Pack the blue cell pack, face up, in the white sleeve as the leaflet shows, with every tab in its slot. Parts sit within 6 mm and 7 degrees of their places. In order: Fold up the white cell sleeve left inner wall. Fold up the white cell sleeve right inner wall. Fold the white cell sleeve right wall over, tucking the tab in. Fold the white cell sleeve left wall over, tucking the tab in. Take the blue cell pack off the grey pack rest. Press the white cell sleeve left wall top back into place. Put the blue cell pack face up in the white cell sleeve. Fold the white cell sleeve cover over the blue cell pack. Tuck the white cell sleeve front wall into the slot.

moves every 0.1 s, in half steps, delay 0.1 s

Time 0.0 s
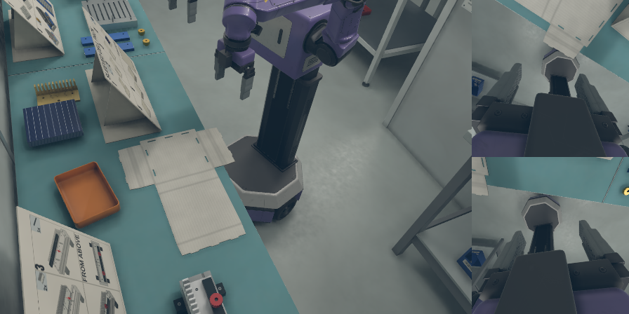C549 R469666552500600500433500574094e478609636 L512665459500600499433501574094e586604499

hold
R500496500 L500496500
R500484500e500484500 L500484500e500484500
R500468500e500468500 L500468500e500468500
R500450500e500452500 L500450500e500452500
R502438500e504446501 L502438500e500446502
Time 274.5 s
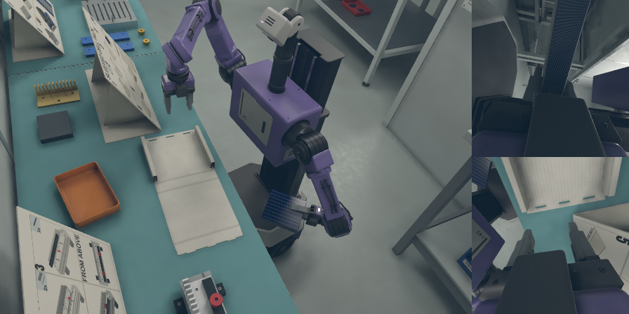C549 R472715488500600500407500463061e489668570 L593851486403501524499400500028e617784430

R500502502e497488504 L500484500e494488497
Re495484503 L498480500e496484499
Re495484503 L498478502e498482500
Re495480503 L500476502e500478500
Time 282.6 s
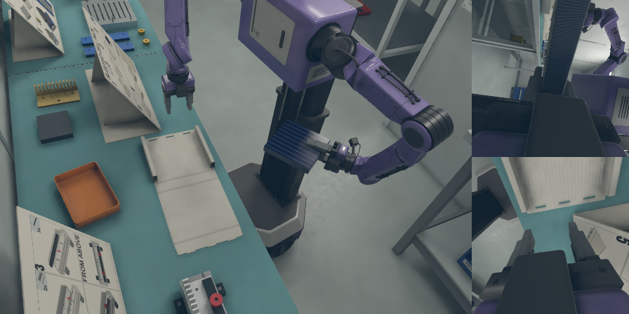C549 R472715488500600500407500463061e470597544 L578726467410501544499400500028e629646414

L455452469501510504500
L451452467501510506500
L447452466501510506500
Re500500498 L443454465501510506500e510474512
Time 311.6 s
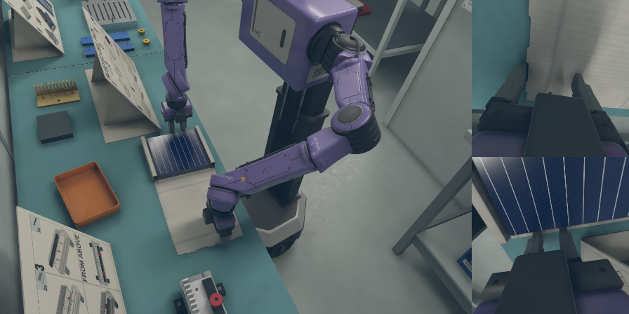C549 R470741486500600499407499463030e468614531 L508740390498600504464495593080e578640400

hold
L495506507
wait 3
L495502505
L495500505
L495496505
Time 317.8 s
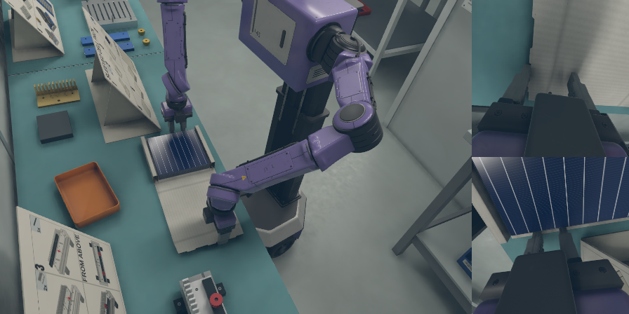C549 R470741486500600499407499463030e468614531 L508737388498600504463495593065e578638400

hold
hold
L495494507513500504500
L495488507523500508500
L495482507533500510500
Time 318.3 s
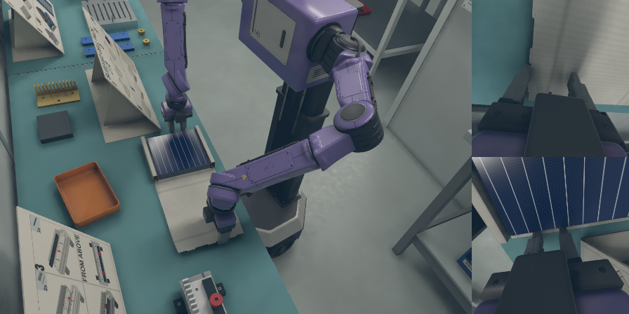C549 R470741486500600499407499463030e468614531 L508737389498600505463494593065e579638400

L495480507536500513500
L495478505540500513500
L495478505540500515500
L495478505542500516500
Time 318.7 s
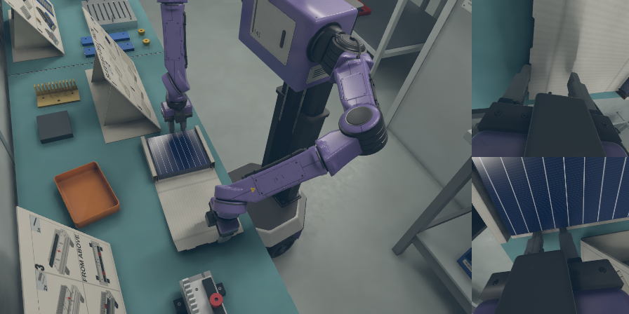C549 R470741486500600499407499463030e468614531 L509733388491597524464474590065e582640400

L495478503542500516500
L495478503542500516500
L495480503540500515500
L493482503538500515500
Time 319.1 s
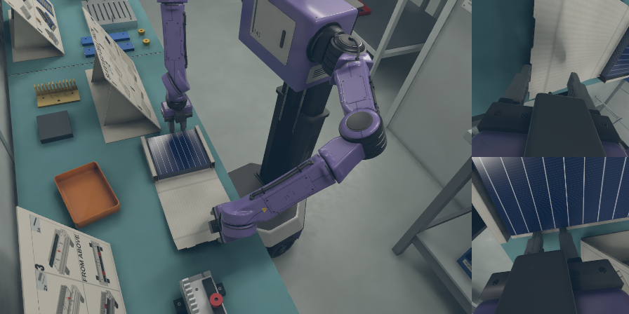C549 R470741486500600499407499463030e468614531 L509730388483587546468451581065e583644400

L496484501536500515500
L497486495532500514500
L499490492528500511500
L499494494519500507500
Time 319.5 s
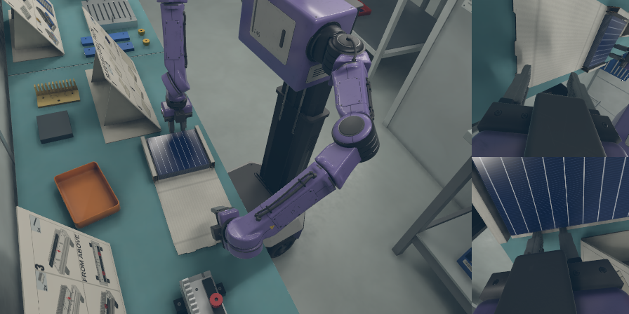C549 R470741486500600499407499463030e468614531 L508727388475574563473433569064e580648400

hold
hold
hold
hold
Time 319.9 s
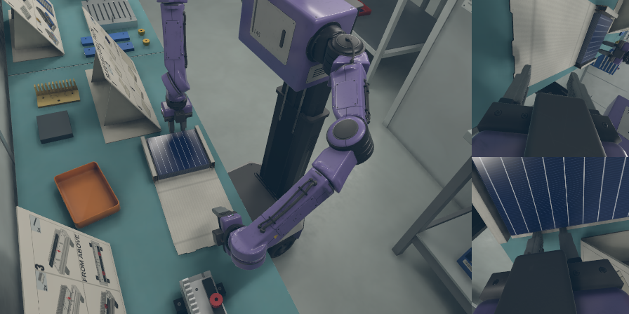C549 R470741486500600499407499463030e468614531 L509726388473568569475426563064e578650401

R500508500 L490504498496500497500
R498500500 L480504496493500495500
R498486502 L470506497487500494500
R498474502 L464506498483500493500
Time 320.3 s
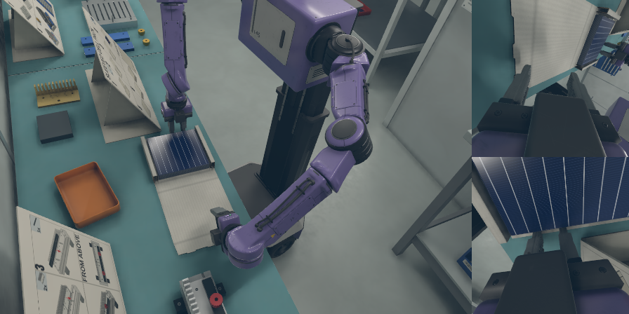C549 R470741486500600499407500463030e468614531 L507726387474570567474428565064e578650401

R500464502e496476520 L462506497477500492500
R501462504 L458508498475500491500e473492503
R499462508500498500500 L452510495473500491500
R498466510500494500500 L446514496472500489500
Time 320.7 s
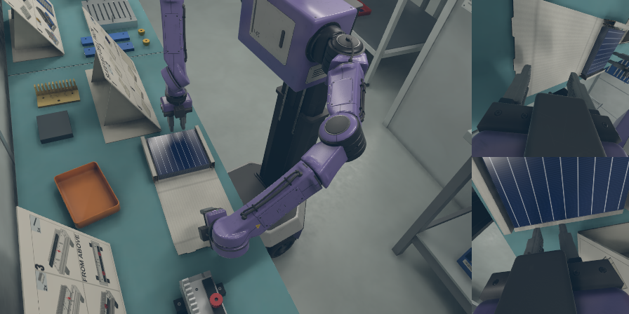C549 R470734487500600499407499463030e468609534 L499727387478580556470440574064e572648401

R495466515500492500500 L440514493470500488500
R496468522500492500500 L438514495468500488500
R494468531500492500500 L434514496467500490500
R495470540500492500500 L432516496467500490500
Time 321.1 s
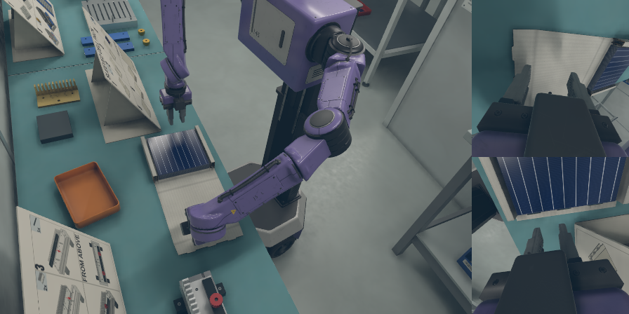C549 R469729489500600499409499459030e468606538 L490730386484589543467454583064e565647403

R493472548500492500500 L427518497467500490500
R493474552 L425520497470498488500
R492478555502494498500 L431522498472498489500
R494480558502492498500 L442524498474498489500
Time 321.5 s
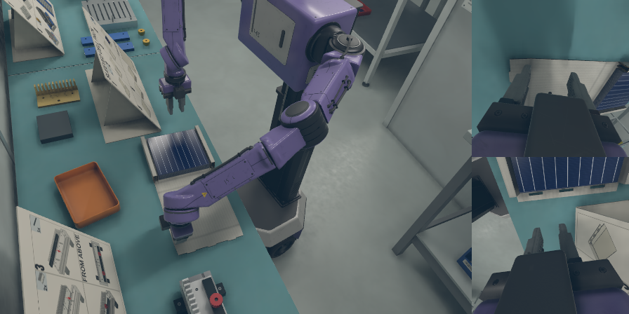C549 R468724499500600499411499455030e467599547 L476733385491597524464474590064e548647410

R493484560 L458524498475500491500
R493486560500494500500 L470526499479500494500
R494490558500494500500 L482526499485500495500
R494494556500494500500e494488544 L490528498490500498500
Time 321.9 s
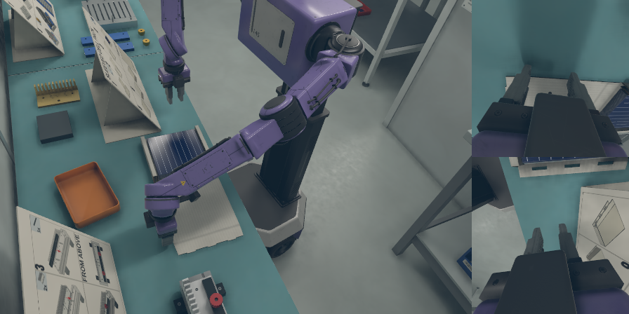C549 R467721508500600499412499452030e467596553 L470736385496599513463487592064e541650416

R493498548e495492538 L496524499494500499500
R495500540502496500500e497494530 L500516500
R495500526e499496516 L504508501
L508506501500498500500
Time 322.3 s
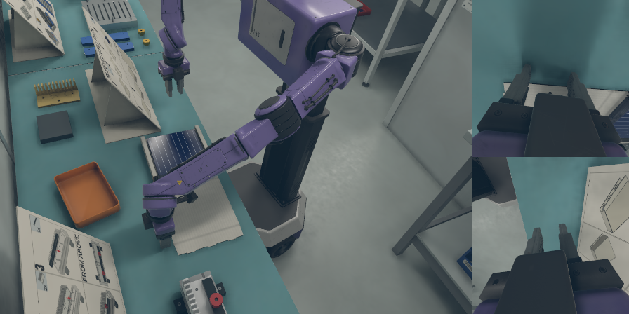C549 R466721516500600499414500449030e466594560 L469740385496600509463490592064e538652418

R500500502500500500500 L512506502
L516506503502496498500
L520506504502494498500
L524506504
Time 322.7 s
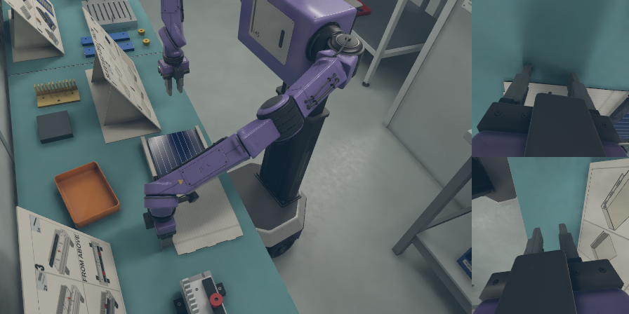C549 R465721517500600499414500449030e466594561 L471740385496600509462491592064e540650416

L526506503502492500500
L528506503502492498500
L528506503502490498500
L531506506502492498500e528490479
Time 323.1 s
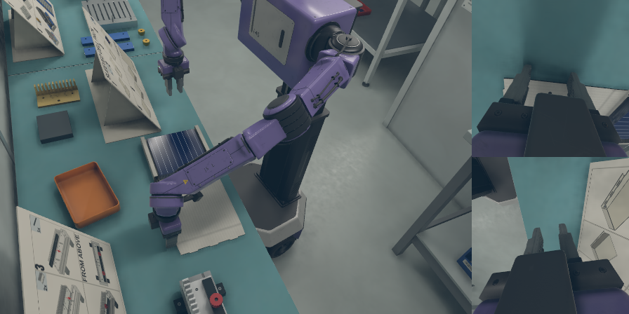C549 R465721517500600499414500449030e466594561 L473740385495600508459491591064e543648414

L531506506502492498500
L533506506502490498500
L531506506502490498500
L530506505502490498500
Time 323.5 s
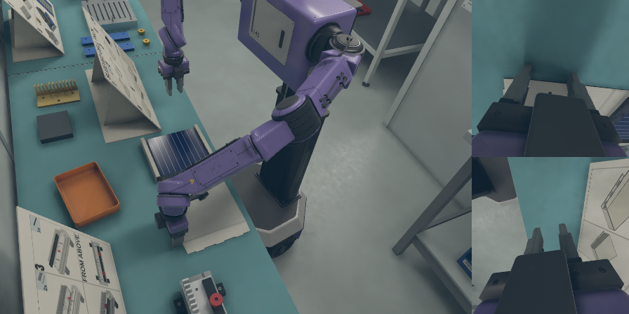C549 R465721517500600499414500449030e466594561 L477740386495600508455491589064e547645411

L527504507502492498500
L527504507503492496500
L523504506
L522506504504494499500
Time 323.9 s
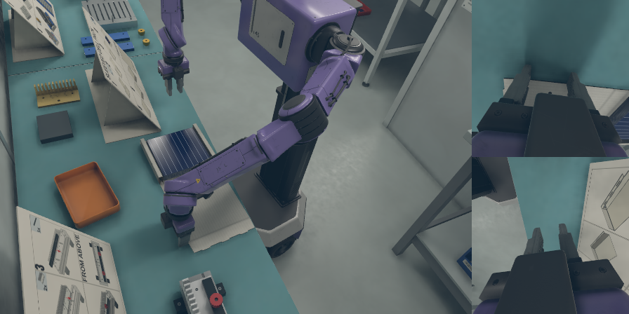C549 R465721516500600499414500449030e466594561 L481740386495600507452491587064e551642409

L518506503504494499500
L516506503
L514506502
hold
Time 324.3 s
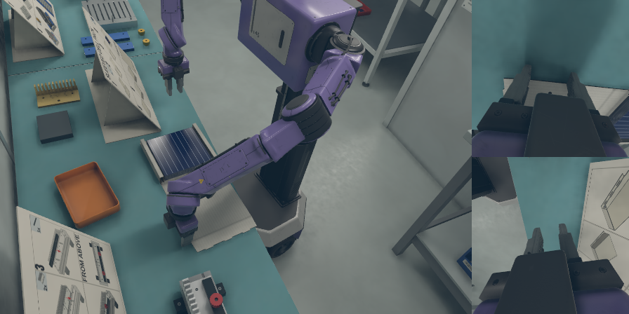C549 R465721517500600499414500449030e466594561 L482740386494600508450490586064e552641408

hold
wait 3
R504498501 L510506502
R506496501 L509506504
hold
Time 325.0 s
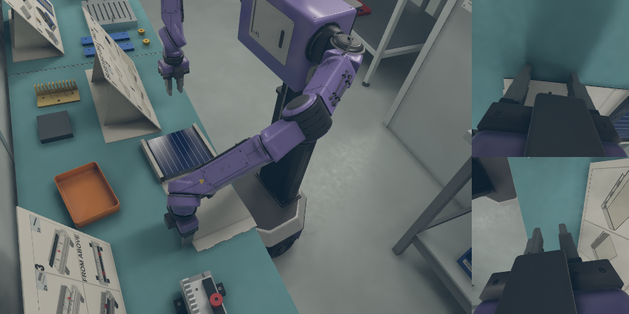C549 R465721517500600499414500449030e466594561 L483740386494600508450490586064e553641408

hold
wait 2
L509506504502496498500
L513506504
L517506505
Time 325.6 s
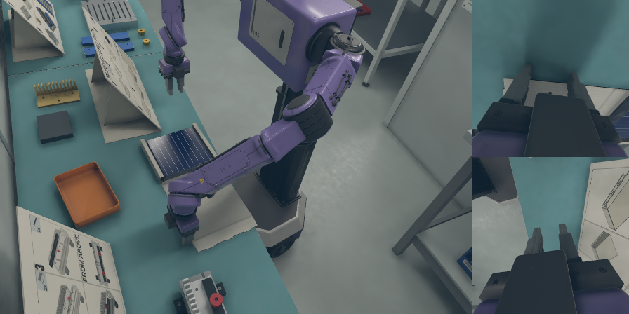C549 R466720517500600499414500449030e466593561 L483740387494600508450490586064e553641407

L519506506502496498500
L520506504
L516504503502496498500
L508502499
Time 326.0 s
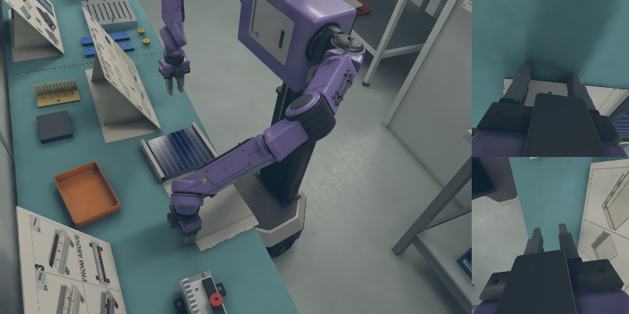C549 R466720517500600499414500449030e466593561 L485740387494600508449490585064e554640407

L501496496506498501500
L499484494509498504500
L499472492511498506500
L499474496509500506500
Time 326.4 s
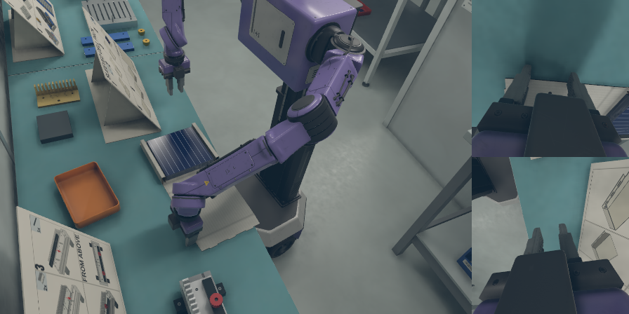C549 R466720517500600499414500449030e466593561 L485738386493599511448487584064e555640407

L498484500506500503500
R500500502
hold
hold
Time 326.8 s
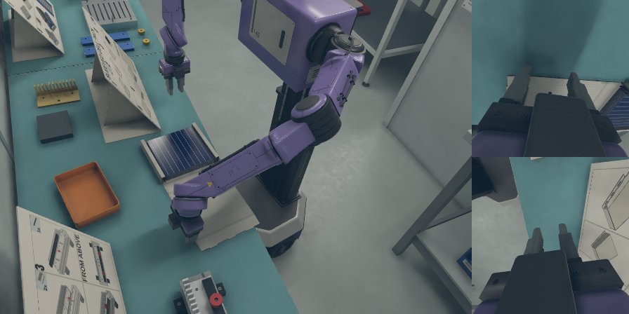C549 R466720517500600499414500449030e466593561 L485736386491599514448483584064e557640406

hold
hold
L502500500
L504498503
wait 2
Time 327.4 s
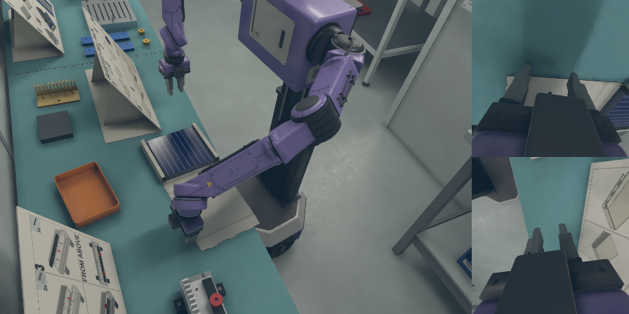C549 R466720517500600499414500449030e466593561 L485736386491599514448483584064e557639406

hold
hold
L510496500502500500500
L522492502506500503500
L536488502509500506500
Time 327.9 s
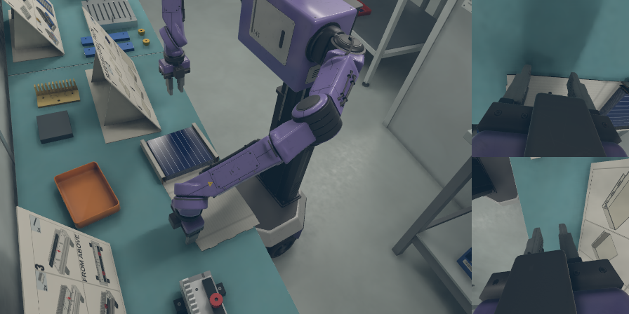C549 R466720517500600499414500449030e466593561 L486735386491598515448483584064e559639405

L546486502511500506500
L554484504513502508500
L558484506515502509503e579502480
L564482507517502509500e580502482
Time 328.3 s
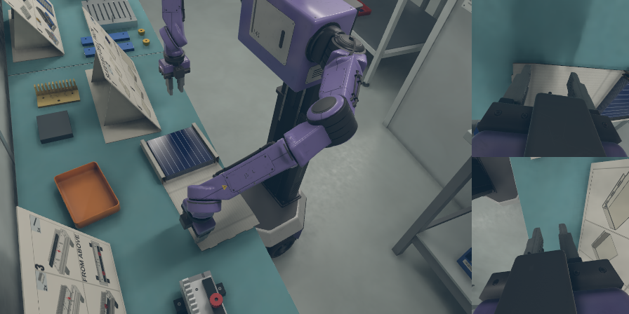C549 R466720517500600499414500449030e466593561 L492733387488597520449476583064e566637402

L569484510519500509500e586508485
L573484511521500510500
L577486514520502512500
L579488514520502512500
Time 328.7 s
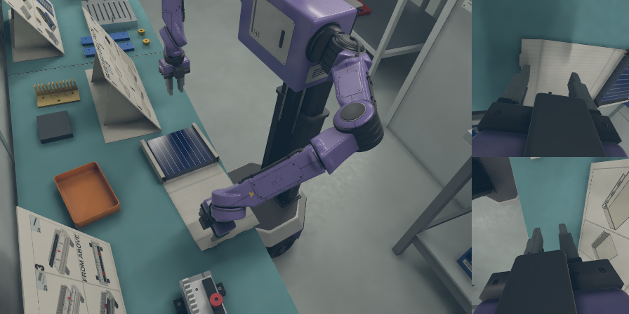C549 R466720517500600499414500449030e466593561 L504731388482594530451465580067e581638400

L580492517522502512500
L582496519522500512500
L584498521524500512503
L584500521524500512500
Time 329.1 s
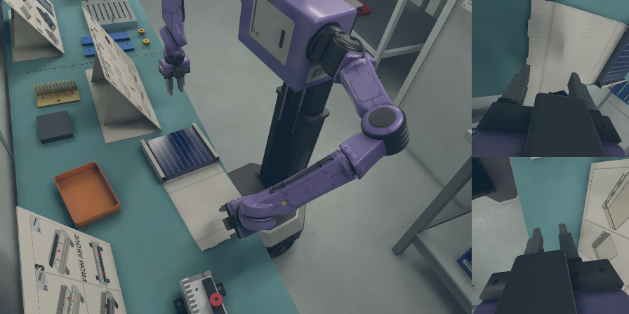C549 R466720517500600499414500449030e466593561 L518729391475588541455452575067e597640401

L582500521522502512500
L574502519521502510500
L564504520521500510500
L550506517519500509500
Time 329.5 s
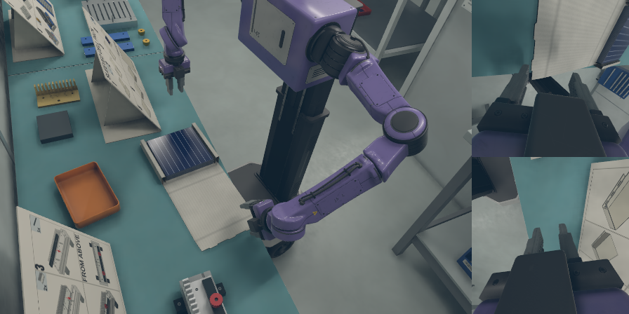C549 R466720517500600499414500449030e466593561 L533729395468579553460438568070e613644405

L538510517515500509500
L523516516511500506500
L513522521508500503500
L500524520
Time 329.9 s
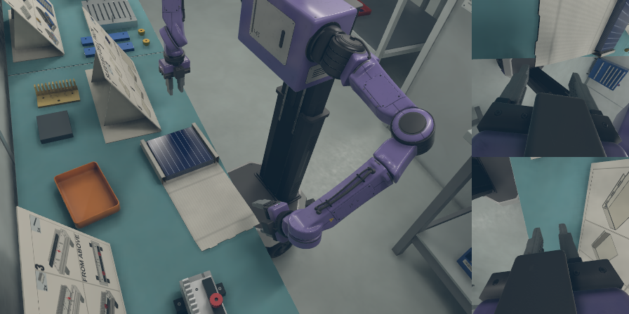C549 R466720517500600499414500449030e466593561 L539731398465573559463431562070e615645406

L494524521
L490524521
L488524522
L488524520
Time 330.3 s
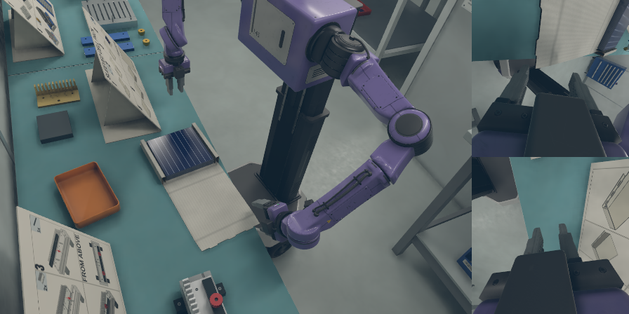C549 R466720517500600499414499449030e466593561 L538735401464571560464430561070e614645405

L491522519
L492516513
L494510509
hold
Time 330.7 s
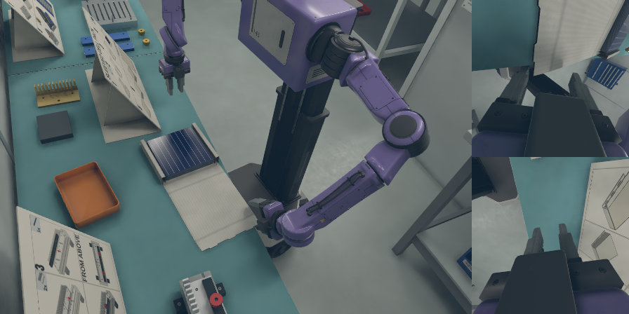C549 R466720517500600499414499449030e466593561 L536739405464571560464430561070e611645404

hold
hold
L498496502
L497492504
L495486503
